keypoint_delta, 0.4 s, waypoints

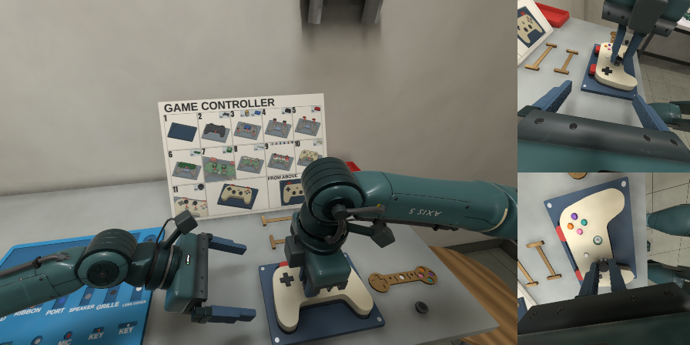R 86 385 213, 0 100 0, 17 0 -99, 19. L -29 385 220, 85 50 14, 16 0 -99, 110. Base. Head 0 36. Camera 448, 0 58 81, 100 0 0

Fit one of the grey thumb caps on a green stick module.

R500503500501500492499500506 B500500500
